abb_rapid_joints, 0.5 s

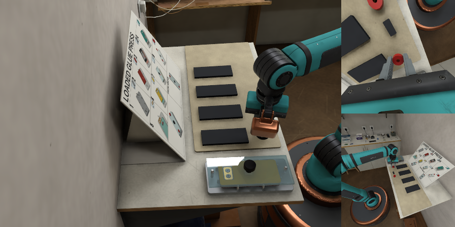R joints -40 -19 114 0 85 -55, 372 257 43, 0 0 -100, -100 -7 0, 26. Camera 380 974 832, 25 -64 -73, -95 -31 -5
MoveAbsJ [-39.6,-18.9,113.5,0.0,85.0,-54.5], vmax, fine, tool0;
g_MoveTo 26.4;

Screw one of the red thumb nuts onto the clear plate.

MoveAbsJ [-39.6,-18.7,110.6,0.0,87.9,-54.5], vmax, fine, tool0;
g_MoveTo 16.5;
